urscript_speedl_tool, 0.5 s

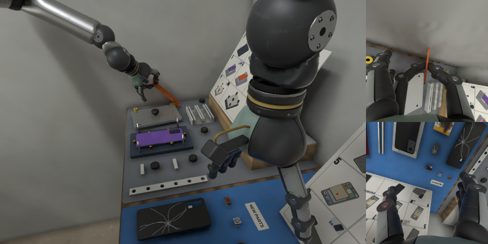R 98 270 226, 0 100 0, -57 0 82, 126, tips 0 -75 145, 23 74 147, 0 74 147, -23 74 147. L -140 343 879, 36 66 66, 75 -62 21, 0, tips 0 8 144, 23 -78 145, 0 -7 146, -23 -79 145. Base. Camera 464, -3 53 85, 100 5 0

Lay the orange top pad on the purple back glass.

speedl(in_tool([-0.001, 0.000, 0.000, 0.00, 0.00, 0.00]), a=5) # right
rq_move(0) # right
set_thumb([0.000, 0.000, 0.000]) # right
set_index([0.000, 0.000, 0.000]) # right
set_middle([0.000, 0.000, 0.000]) # right
set_ring([0.000, 0.000, 0.000]) # right
speedl(in_tool([0.013, 0.052, -0.024, 0.00, 0.00, 0.00]), a=5) # left
rq_move(254) # left
set_thumb([0.000, 0.000, 0.000]) # left
set_index([0.000, 0.000, 0.000]) # left
set_middle([0.000, 0.000, 0.000]) # left
set_ring([0.000, 0.000, 0.000]) # left
set_base([0.000, 0.000, 0.000])
